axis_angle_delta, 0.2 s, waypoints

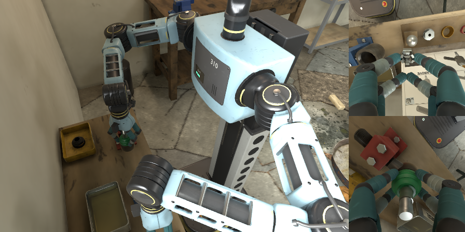R 409 -58 107, 0 0 -100, -71 70 0, 26, tips 20 -21 130, 19 21 130, -19 25 131, -19 -26 131. L 416 304 195, 0 0 -100, 16 99 0, 19, tips 19 18 131, 19 -17 131, -19 -7 127, -19 7 128. Base. Camera 457 494 778, -28 -63 -72, -91 41 0

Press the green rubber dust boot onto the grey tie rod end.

right position: -0.1 -0.1 -0.5; rotation: -0.35 0.93 -0.14 0.1; gripper: 1.0; thumb: -0.2 1.7 -0.6; index: 0.6 -3.0 -1.4; middle: 0.6 -3.5 -1.7; ring: 0.6 3.5 -1.7
left position: 0.0 0.0 0.0; gripper: 0.3; thumb: 0.0 -0.9 -0.3; index: 0.3 1.4 -0.5; middle: 0.0 0.2 -0.1; ring: 0.0 -0.2 -0.1
base: 0.0 0.0 0.0
